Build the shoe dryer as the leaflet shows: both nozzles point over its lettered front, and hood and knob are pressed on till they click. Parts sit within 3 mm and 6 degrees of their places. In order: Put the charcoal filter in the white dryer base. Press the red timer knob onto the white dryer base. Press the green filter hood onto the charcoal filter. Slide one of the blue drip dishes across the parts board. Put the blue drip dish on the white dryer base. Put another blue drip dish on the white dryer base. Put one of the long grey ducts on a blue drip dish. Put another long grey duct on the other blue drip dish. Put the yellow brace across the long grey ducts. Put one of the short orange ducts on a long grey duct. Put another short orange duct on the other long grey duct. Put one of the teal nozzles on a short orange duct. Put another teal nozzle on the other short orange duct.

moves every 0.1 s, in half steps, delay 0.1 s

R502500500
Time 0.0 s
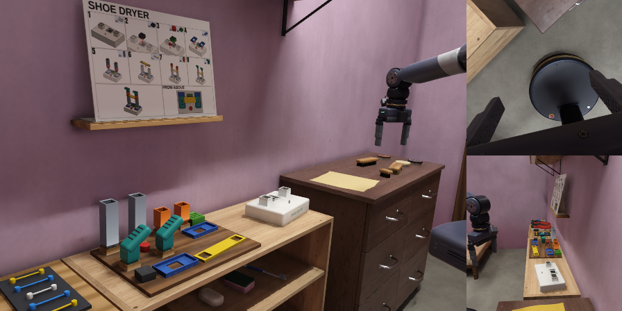C512 R644554580500600500592500539110e681465510

B500503500
B501510500
B502520500
B503530501
B504539501
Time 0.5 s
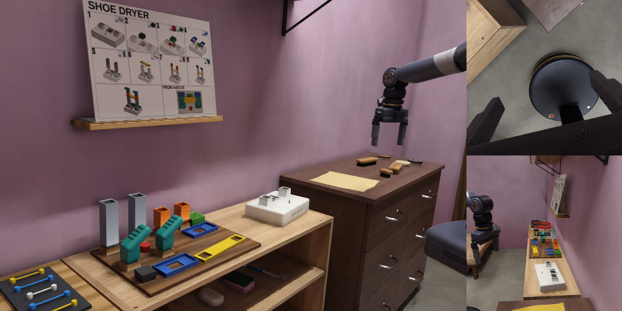C512 R638554579500600500592500539110e676465509

B505548501
B505554500
B505561501
B506565501
R498498498 B507566501
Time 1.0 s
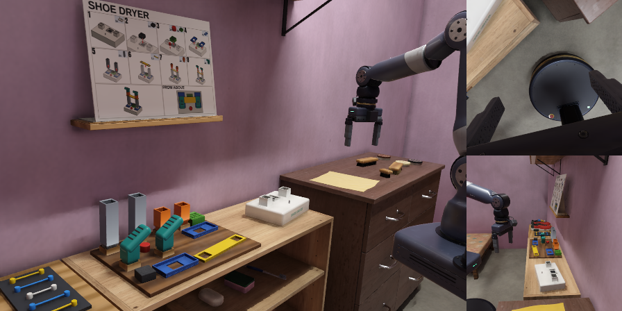C512 R611554569500600500592500539110e651465501

B507568501
B506568501
B506567501
B506563501
B506558501
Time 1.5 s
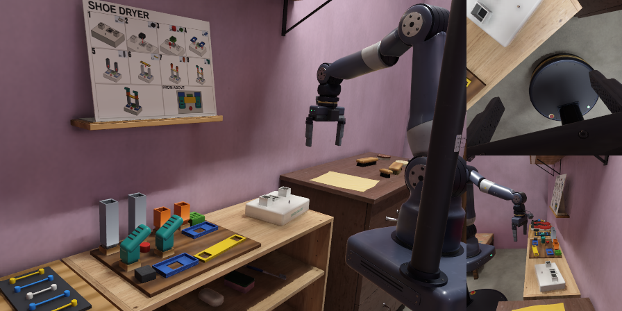C512 R575554558500600500592500540110e616465490

B505550501
B504543501
B503534500
B502526500
B501517500
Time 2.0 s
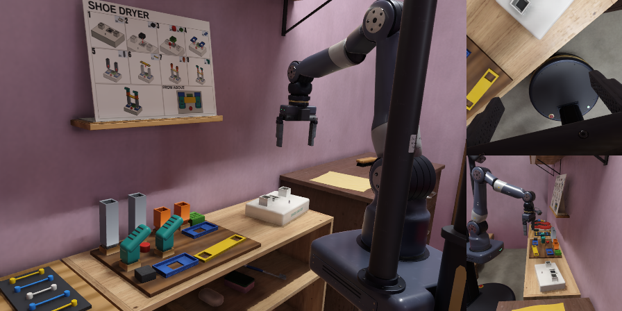C512 R552554551500600500592500540110e591465482

hold
hold
R502500498500500500460 B500500500
R489506487500502500460
R474514474500506500460
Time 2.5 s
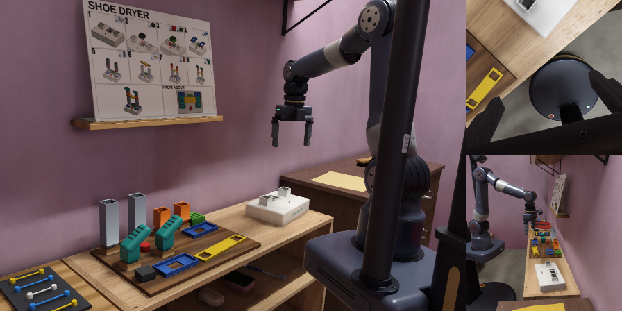C512 R549554549500600500592500540105e587465480

R459522459502512502460
R444530446502518502465
R436536438502522502500
R432538434502526502500
R429540431502528502500
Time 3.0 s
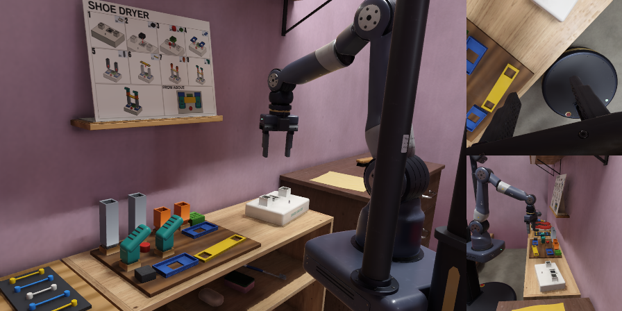C512 R535562536500600502597500525060e584465477

R427542431502528502500
R427542433502528502500
R427542433504530502500
R429542431504530500500
R427544429502532500500
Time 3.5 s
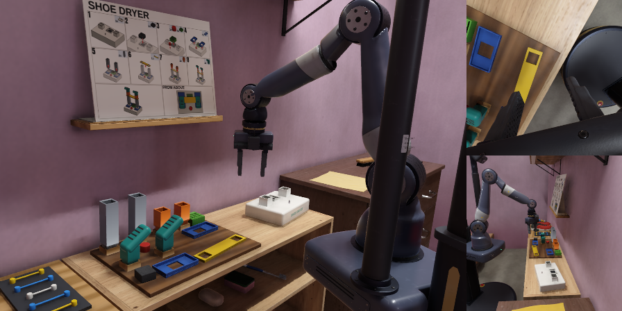C512 R515573518501600505600499498057e575467476

R427542433502532502500
R430542435502532502500
R430544435504532502500
R428544437504532500500
R426542435502532500500
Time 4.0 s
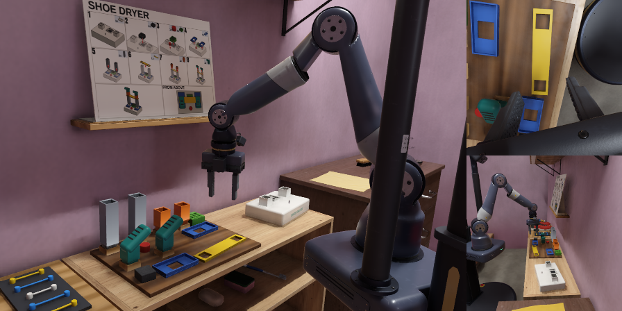C512 R495585499503600508595500468057e558473474

R428540435502532500500
R427540431502532500500
R429540431502530500500
R429542433502528500500
R428542435502526500500
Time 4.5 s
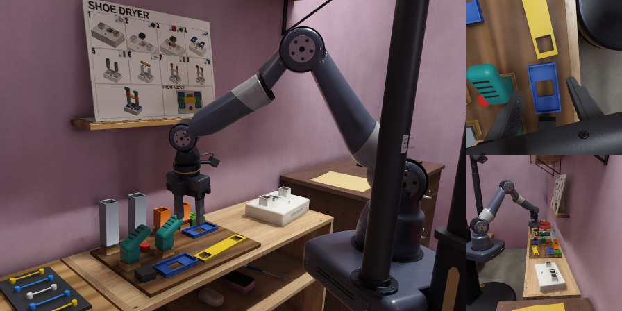C512 R475597481507599509582499442057e538485468

R432540434502526500500
R433538432502524500500
R442532444502520500500
R451528455500516500500
R468520470500510502500
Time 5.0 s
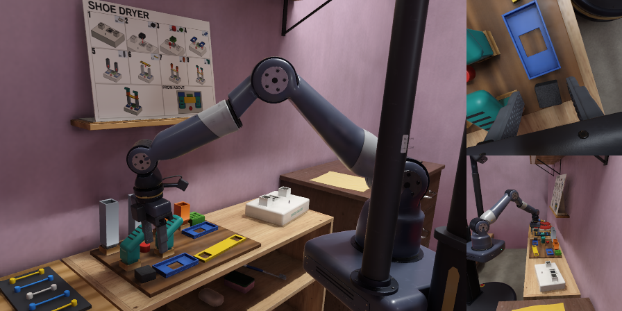C512 R457607464511599510567500426057e523502460

R481512481
R491504491500502500500
hold
hold
hold
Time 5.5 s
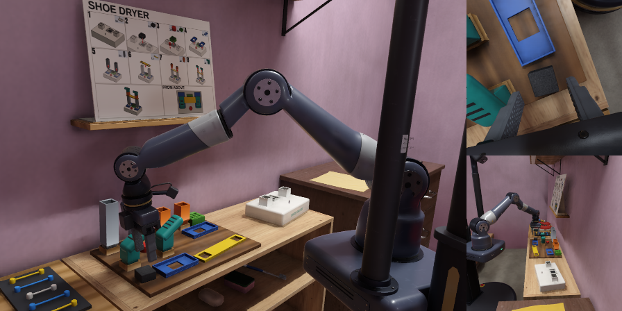C512 R453610461511599509564500423057e519508458

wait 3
R502496502
hold
hold
R502500500
R502502500
R500514500
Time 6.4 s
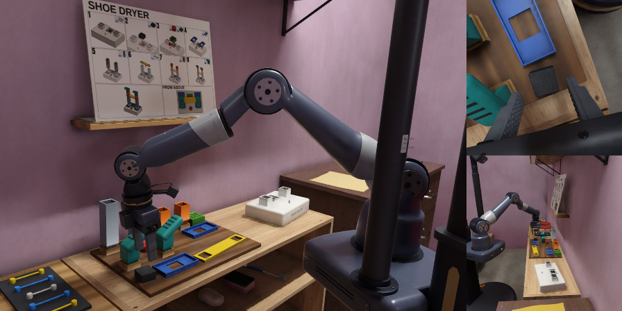C512 R453610461511599509564500423057e519508458

R500530502
R500544502
R502552502500500502500
R500542500
R500526500
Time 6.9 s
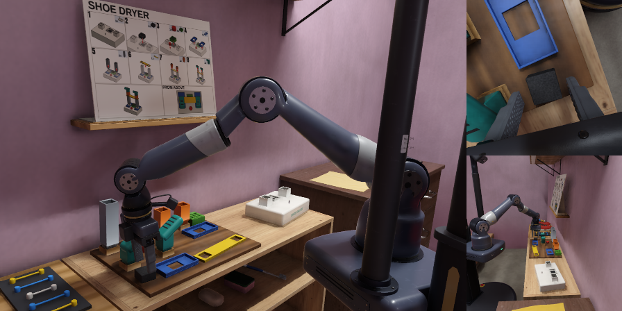C512 R452619461511599509564500423057e516513458

R500510500
R502502500
hold
hold
R502498500500500500460
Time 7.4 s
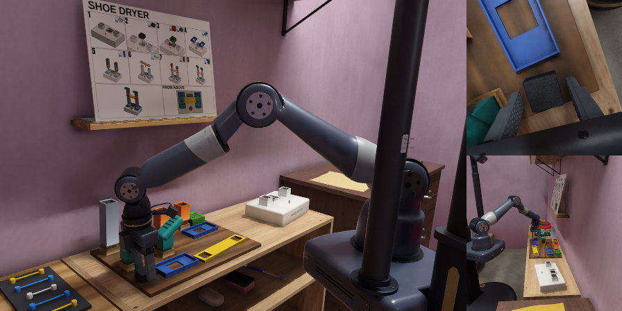C512 R452623461510599509564500423057e515515458

R502498500500500500460
R502498500500500500460
R502498500500500500460
R502498500500500500490
R502498500500500500490
R502500500500500500490
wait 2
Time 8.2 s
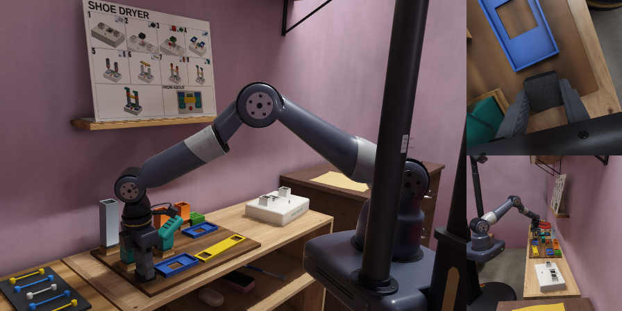C512 R452622461511599509564500423039e515515458

hold
R500492502
R500478502
R504468506
R513466513500498500500
R517470517
R515482517
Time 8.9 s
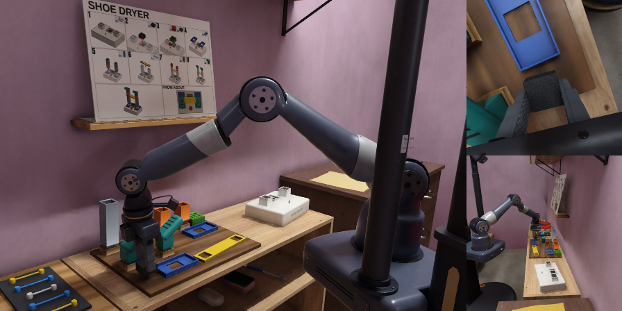C512 R453617463511599509565500424039e517511458

R511490513
hold
hold
hold
R513492511500498500500
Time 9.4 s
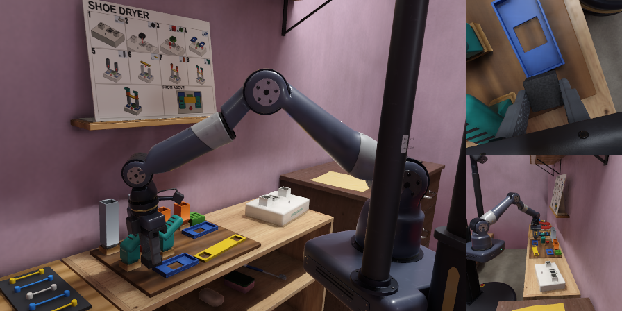C512 R455615465511599509565500424039e519508460

R526486526
R543480547500498502500
R556478562500496500500
R567478574500496500500
R576478581500496500500
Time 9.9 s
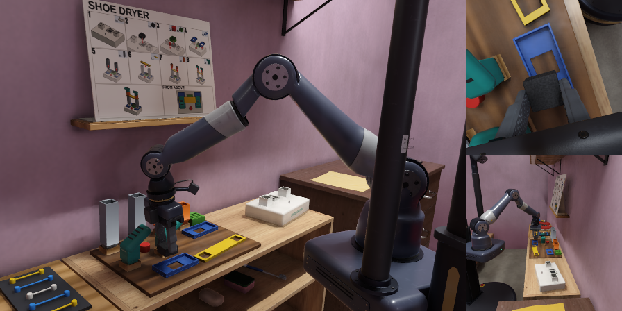C512 R465611476510599510567500426039e524500465

R576478585500496500500
R572480585500496500500
R568486586500494498500
R566488586500494498500
R566488588500494500500
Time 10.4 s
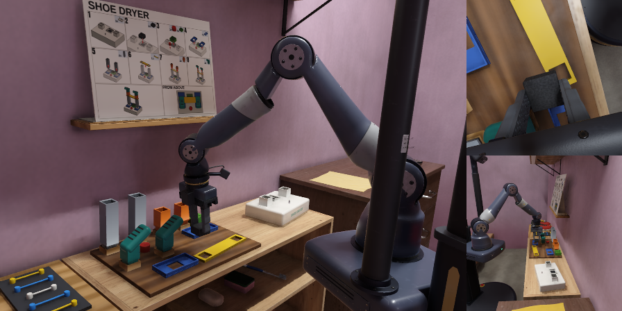C512 R484606499510599509570500429039e536489476

R566486588502494500500
R564486590502494500500
R560488588500494500500
R558490592500494500500
R558492592500494500500
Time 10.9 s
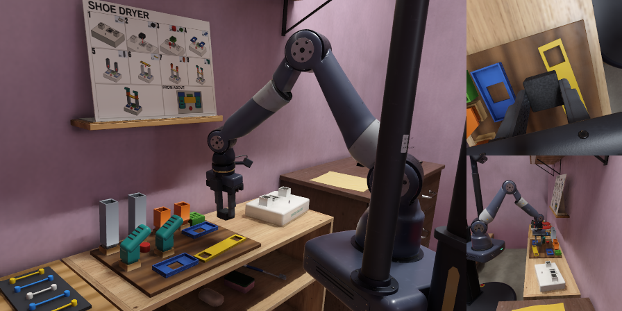C512 R501603523508599510574500433039e546484488

R558492594500494500500
R558494594500494500500
R558494594
R559492598502496500500
R557492598502494500500
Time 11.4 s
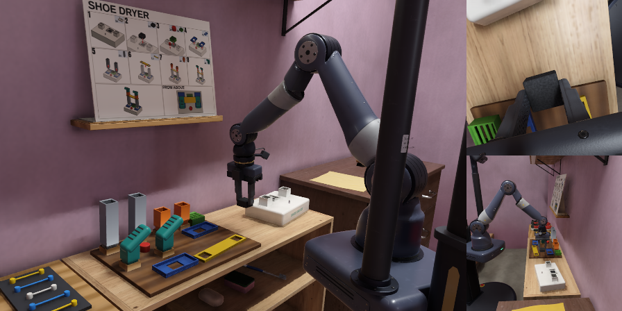C512 R517602549508599510578500437039e555484500

R554494595500494500500
R554496597500494500500
R554498595500494500500
R552498593
R552498597502496500500
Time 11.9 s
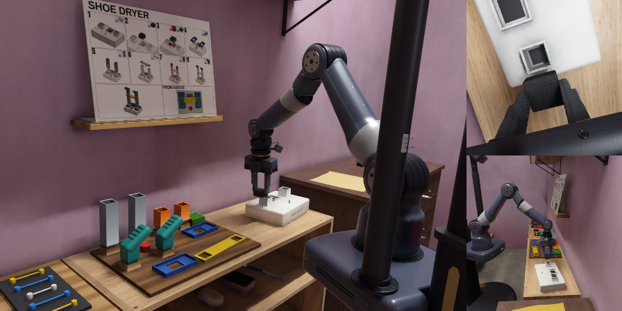C512 R531601575507599509581500441039e562488513

R550504589
R545512575502498500500
R536518558
R525520538504500498500
R511518521
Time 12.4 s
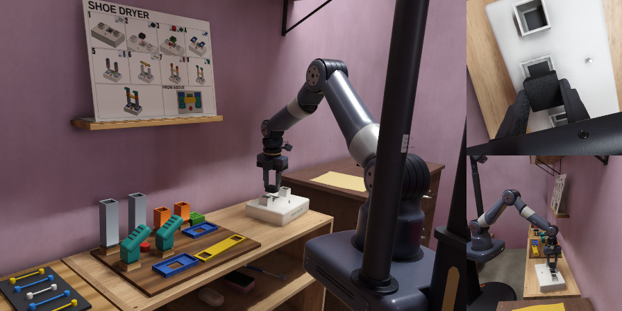C512 R543604595507599510582500443039e568497525

R502514506
R500508500
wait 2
R502498498
hold
R500504498
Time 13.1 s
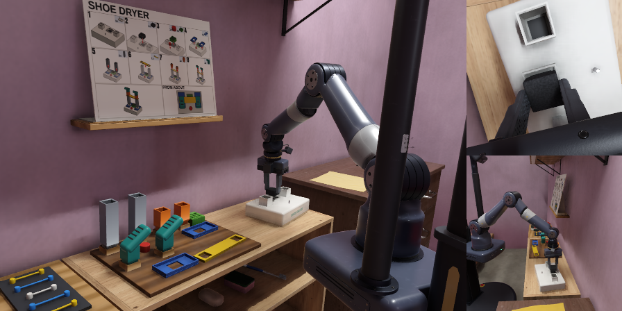C512 R544607597508599512582500443039e567500527

R500508500
R500512500
R502510500
R502510500
R502510500
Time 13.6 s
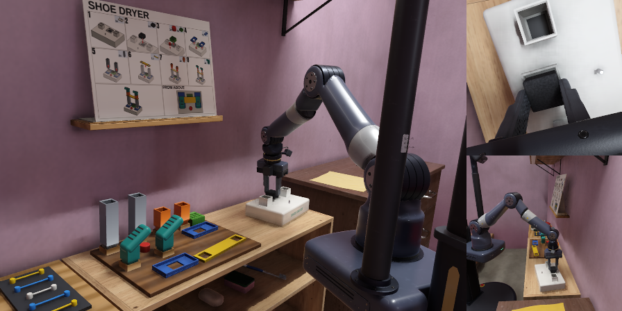C512 R543610598508599512582500443039e567501528

R500510498
R500510498
hold
R502502498
hold
hold
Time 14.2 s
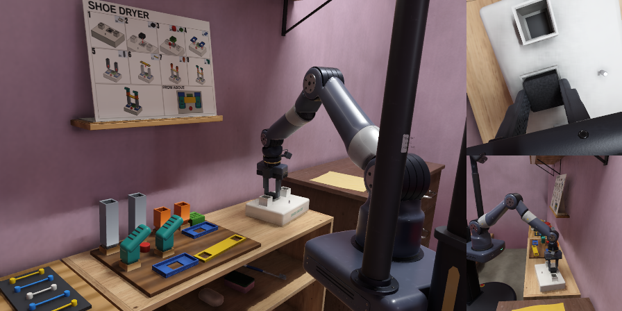C512 R543612598508599512582500443039e567503529

R502502498498500500517
hold
R502502498500500500500
hold
hold
hold
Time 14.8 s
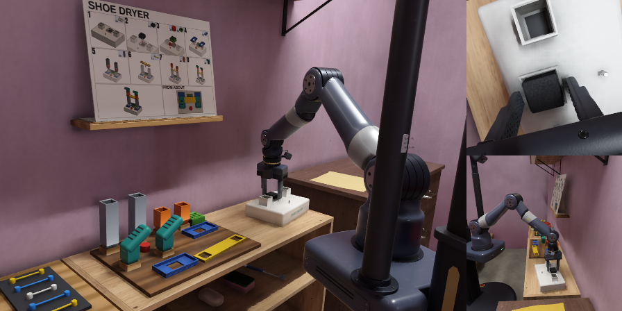C512 R543612597508599511582500443056e567503529

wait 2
R502490500
R502478500
R496470494
R487470483
R470472464
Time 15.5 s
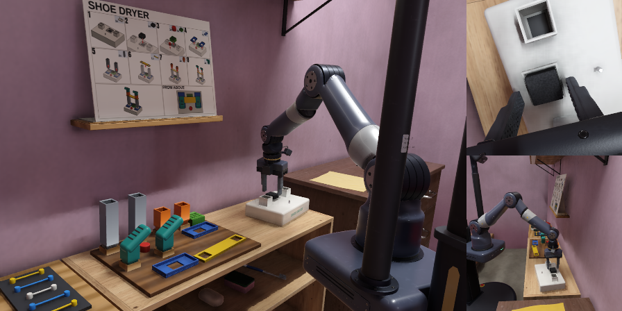C512 R542608597508599511582500443056e567501528

R452472443502500502500
R441474432
R437478426
R433482422500498502500
R431484420502498502500
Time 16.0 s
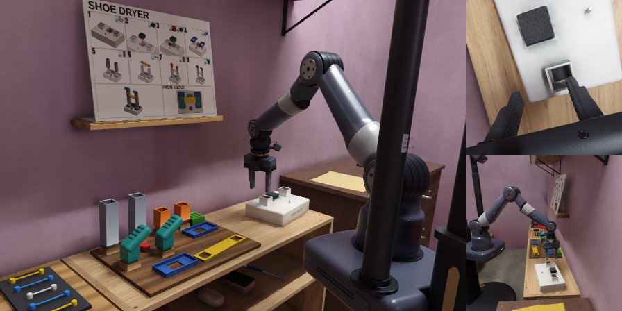C512 R528601581507599513582502443056e562493518

R433484422502494502500
R431486424500484502500
R427484423500474502500
R429486423500470502500
R426486419502468502500
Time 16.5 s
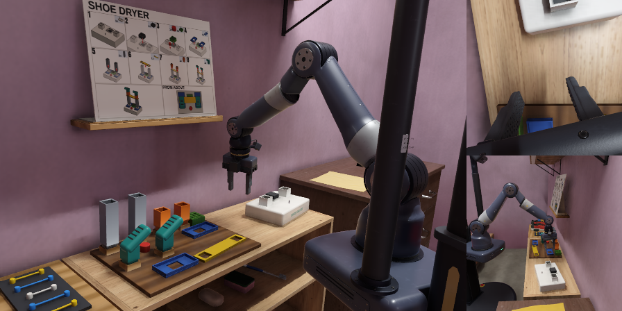C512 R508598560504599515589503455056e554488505

R425488421502466502500
R427488423500464502500
R425486425500464502500
R427486429502464502500
R427488429502462500500
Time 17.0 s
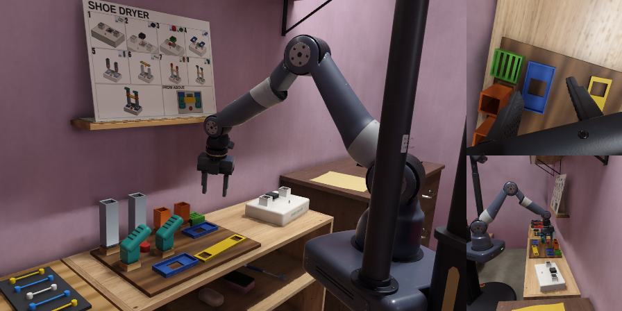C512 R487594539497599517599505486056e547486494

R429490433502464500500
R428492435502464502500
R426492437502464500500
R424492439502462500500
R422498437502462500500
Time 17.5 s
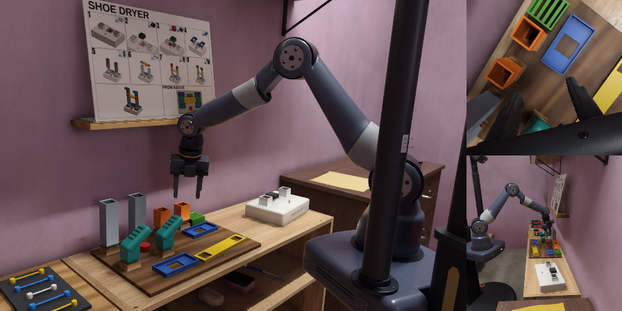C512 R467592521492598518598504521056e539489485

R428508437502464500500
R432524436500464498500
R438542436498466496500
R448554441493472492500
R463554452491480491500
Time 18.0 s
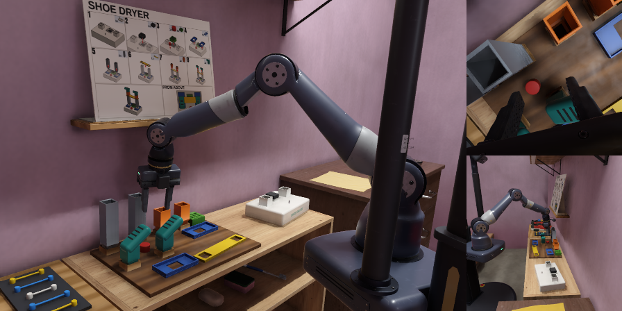C512 R448599504490598514585501552056e527499479

R478542467489486493500
R489528479492490495500
R495512490496496496500
R500504496
hold
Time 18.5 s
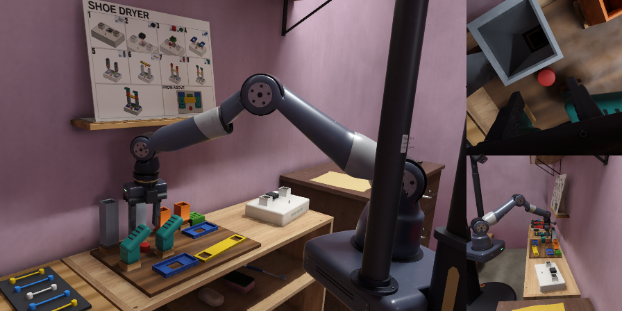C512 R443608498495600507580500560056e519510477

hold
hold
R502510500
R502522498
R502536498
R502542500
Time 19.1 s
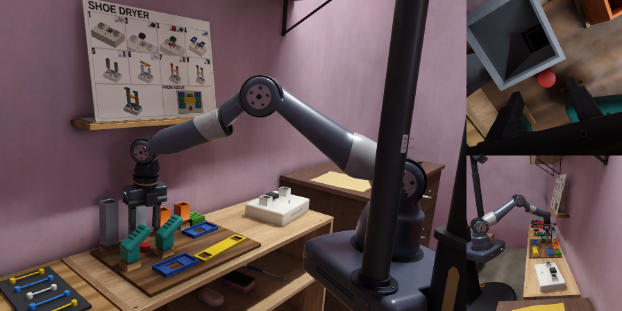C512 R443610498495600507580500560056e519512478

R502544500
R502542500
R502532498
R502518498
hold
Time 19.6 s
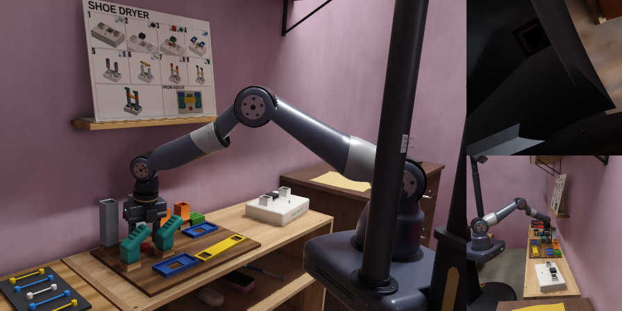C512 R443622498495600507580500560056e516518478

R502500500
hold
hold
R502498500500500500460
R502498500500500500460
R502498500500500500460
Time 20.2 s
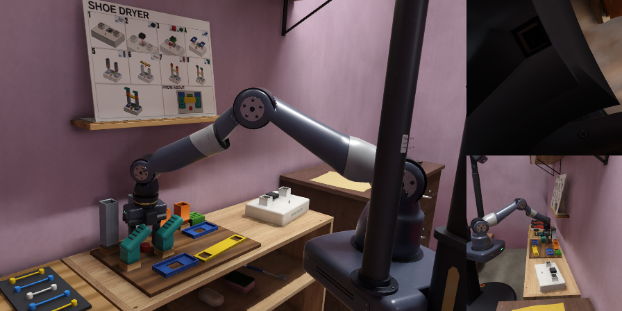C512 R443623498495600507580500560054e515518478

R502498500500500500460
R502498500500500502465
hold
hold
hold
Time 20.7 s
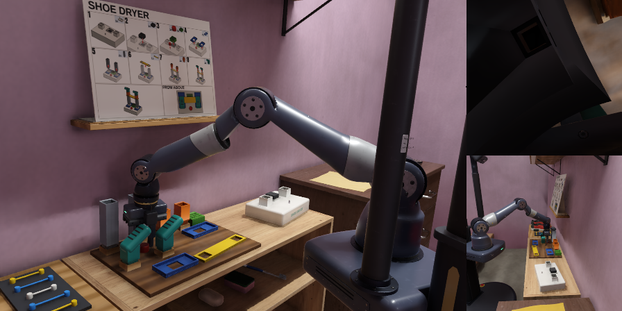C512 R443623498494600507580500560029e516518478

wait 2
R502496500
R502488500
R502476500
R504460500
R504450498
R502450498
